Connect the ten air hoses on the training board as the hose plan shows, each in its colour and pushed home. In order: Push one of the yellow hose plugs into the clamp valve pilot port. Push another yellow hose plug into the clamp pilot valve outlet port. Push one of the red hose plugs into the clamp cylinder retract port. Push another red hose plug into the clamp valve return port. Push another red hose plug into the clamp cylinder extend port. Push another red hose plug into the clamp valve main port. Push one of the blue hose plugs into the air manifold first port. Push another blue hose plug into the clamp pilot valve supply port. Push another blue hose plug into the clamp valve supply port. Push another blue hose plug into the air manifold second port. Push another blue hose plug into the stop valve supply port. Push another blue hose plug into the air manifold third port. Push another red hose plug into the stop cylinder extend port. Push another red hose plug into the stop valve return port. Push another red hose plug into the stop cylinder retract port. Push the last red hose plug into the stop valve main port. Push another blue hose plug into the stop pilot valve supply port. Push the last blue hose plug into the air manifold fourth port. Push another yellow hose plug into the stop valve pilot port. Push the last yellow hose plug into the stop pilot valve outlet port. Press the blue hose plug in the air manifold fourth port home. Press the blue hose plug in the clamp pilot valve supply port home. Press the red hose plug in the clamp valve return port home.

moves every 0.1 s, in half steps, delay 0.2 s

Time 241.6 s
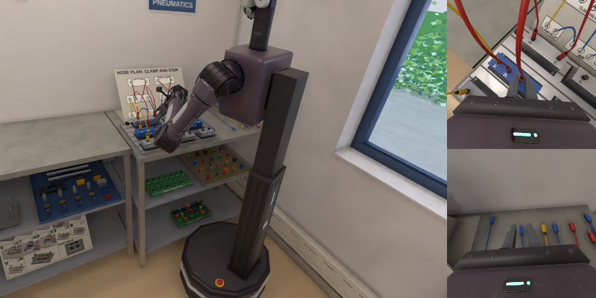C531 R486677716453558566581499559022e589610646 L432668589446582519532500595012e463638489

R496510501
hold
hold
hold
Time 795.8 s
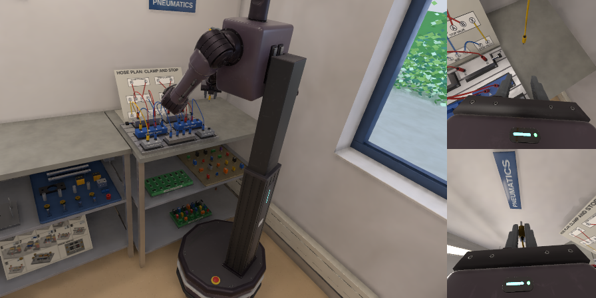C531 R489560671406486531490598514013e600611607 L499642626498582557600500503040e464610521

hold
hold
hold
hold
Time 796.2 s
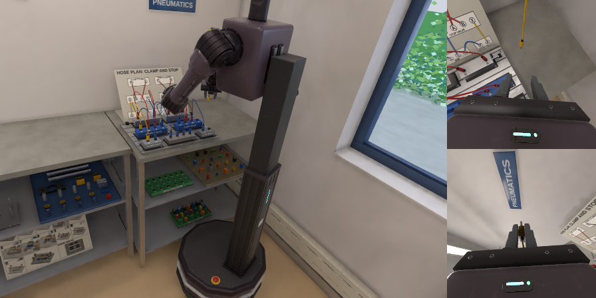C531 R489560671406486531490598514013e600611607 L499642626498582557600500503040e464610521

hold
hold
hold
hold
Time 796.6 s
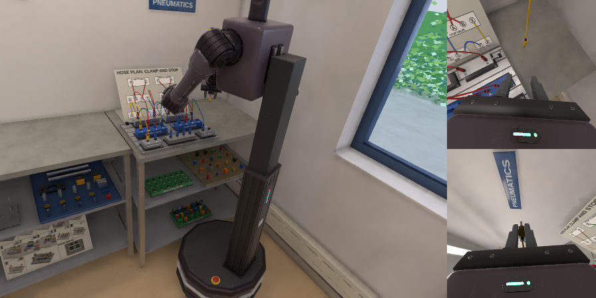C531 R489560671406486531490598514013e600611607 L499642626498582557600500503040e464610521

hold
hold
hold
hold
